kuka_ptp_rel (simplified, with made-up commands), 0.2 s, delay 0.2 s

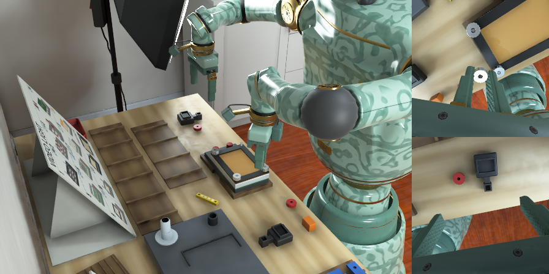R joints 8 73 3 136 121 -126 -94, 347 -366 118, 1 0 -100, 2 -100 0, 110. L joints 111 12 -109 119 114 -84 87, 359 8 104, 0 0 -100, -69 -73 0, 18. Torso joints 241. Base. Camera 871 808 825, -34 -75 -57, -91 42 -1

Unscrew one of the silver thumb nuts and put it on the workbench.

R: PTP_REL {A1 -0.19, A2 -0.01, A3 0.21, A4 0.02, A5 0.00, A6 0.00, A7 -0.04}
L: PTP_REL {A1 -4.85, A2 5.17, A3 -0.74, A4 0.90, A5 -5.36, A6 -0.88, A7 -17.56}
L: GRIP(10.5)
